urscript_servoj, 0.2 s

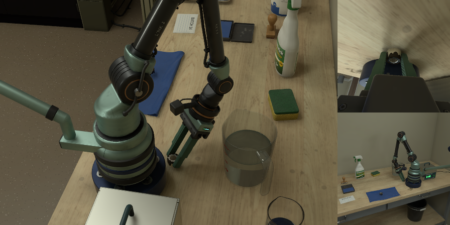R joints 55 28 146 39 0, 68 -95 18, -31 43 -85, -81 -58 0, 28. Camera -598 -287 825, 70 21 -69, 22 -97 -7
servoj([0.9515, 0.4805, 2.5397, 0.6796, -0.0046])
rq_move(165)

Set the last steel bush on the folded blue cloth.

servoj([0.9323, 0.4374, 2.5359, 0.7266, -0.0030])
rq_move(199)
